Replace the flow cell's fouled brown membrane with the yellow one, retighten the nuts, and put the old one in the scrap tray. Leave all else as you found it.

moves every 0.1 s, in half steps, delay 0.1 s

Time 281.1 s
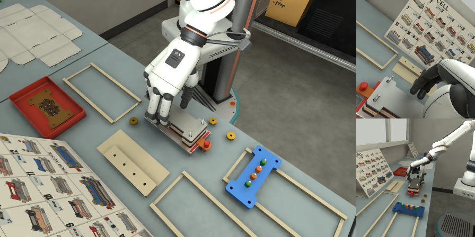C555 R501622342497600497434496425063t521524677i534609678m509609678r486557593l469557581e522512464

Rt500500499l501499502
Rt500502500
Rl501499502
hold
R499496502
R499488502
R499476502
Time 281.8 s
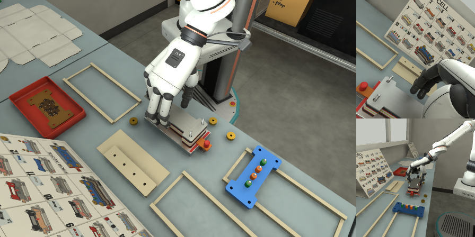C555 R501622342497600497434496425065t522523677i534609678m509609678r486557594l470555585e522512464

R501464502
R501454502
R507452496500492500500
R519458484501482498500
R539470471502466499500
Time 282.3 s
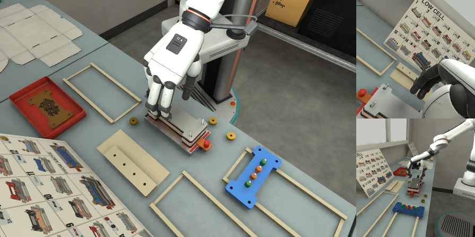C555 R502611341497600497437495422065t522523677i534609678m509609678r486557594l470555585e522511468

R559482458500448500500
R567492452500442500500
R565496453501446498500
R560498454499448496500
R557502458497450495500
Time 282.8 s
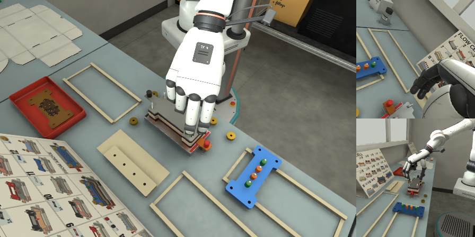C555 R518608329498600498480498402065t522523677i534609678m509609678r486557594l470555585e522513463

R557504458497450497500
R559508458499450498500
R560516456499450496500
R562524457499448496500
R567528452499444496500
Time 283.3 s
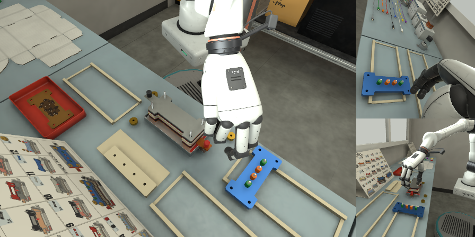C555 R534611316499600498529498404065t522523677i534609678m509609678r486557594l470555585e522518449

R575530446499438496500
R570536449499440496500
R559542458499450496500
R540542474499466496500
R520536487499484496500
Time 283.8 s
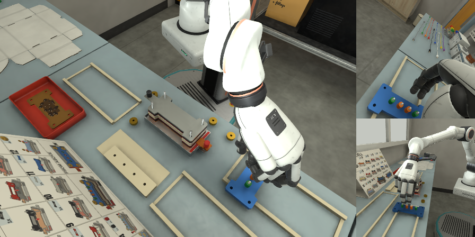C555 R552621303500600499573499431065t522523677i534610678m509609678r486557594l470555585e523533426

R505524497
R501510502
hold
R499498502
hold
hold
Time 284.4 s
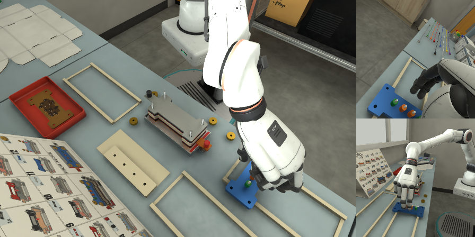C555 R554625302502600498575498434065t522523677i534610678m509609678r486557594l470555585e523537422

R501510502t500503500i500497500m500497500
R502524501t500504500m499498500r500500499
R502534501t500512498i499494499m499494499r500500496l500501497
R502536501t500503500i500498500m500498500r500500499l500501500
R502530501t500499500r500500501l500500501
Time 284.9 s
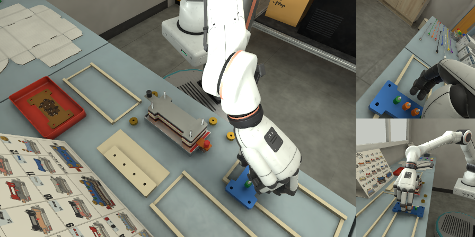C555 R554631302502600499575498434052t522531676i533605678m509605677r486557592l470556583e523539420

R501522502m500502500
R499512502t500498500m500501500
hold
R499496502
hold
Rt500503500i500496500m500498500
